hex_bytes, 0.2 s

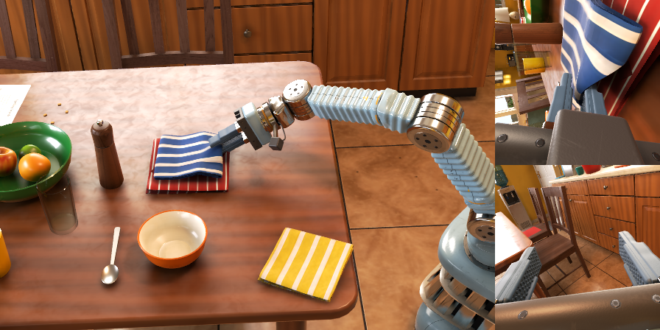R 685 995 1852, -83 7 55, 55 8 83, 94. L -116 1134 1424, -89 41 -19, 42 91 0, 16. Camera 1195, -3 64 77, 100 4 0

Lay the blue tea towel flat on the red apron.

800800800800800800000800800800800800800FF2
